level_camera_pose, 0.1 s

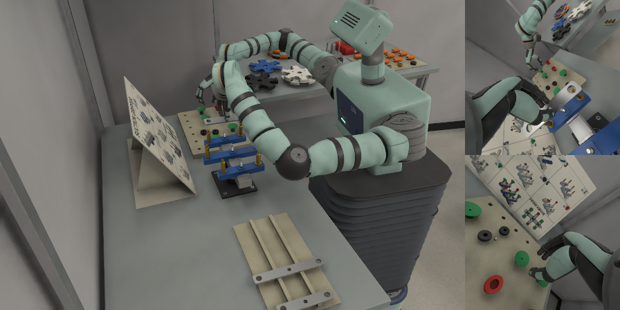R -117 662 1292, 0 100 0, -95 0 -30, 27, tips 13 20 104, 18 60 106, 3 59 105. L -40 555 982, 1 100 1, 29 1 -96, 12, tips 14 -25 104, 18 -50 105, 4 -51 104. Base. Camera 750, -2 58 81, 100 3 0
R471665573500600500405500470027t500500500i500500500m500500500 L490639496501600501529501404012t500500500i500500500m500500500 B500500500

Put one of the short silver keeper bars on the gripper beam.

L489642499500600502529502404000t503482494i499508497m499504498
